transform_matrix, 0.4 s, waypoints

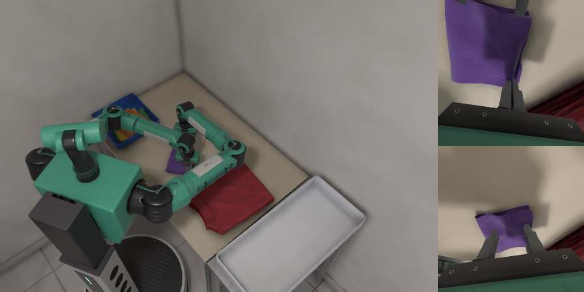R 571 -123 75, -29 -5 -96, 19 -98 0, 50. L 462 -185 42, 0 0 -100, 18 -98 0, 2. Base. Camera -449 -680 1543, 58 21 -79, 34 -94 0
right matrix: 0.939 0.188 -0.287 0.571 0.180 -0.982 -0.053 -0.123 -0.292 -0.002 -0.956 0.075; gripper: 0.050
left matrix: 0.983 0.185 -0.001 0.462 0.185 -0.983 0.000 -0.185 -0.001 0.000 -1.000 0.042; gripper: 0.002
base: 0.000 0.000 0.000

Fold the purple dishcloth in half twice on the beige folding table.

right matrix: 0.939 0.188 -0.288 0.571 0.180 -0.982 -0.054 -0.123 -0.293 -0.001 -0.956 0.075
left matrix: 0.983 0.184 0.001 0.464 0.184 -0.983 -0.003 -0.193 0.000 0.003 -1.000 0.038; gripper: 0.000
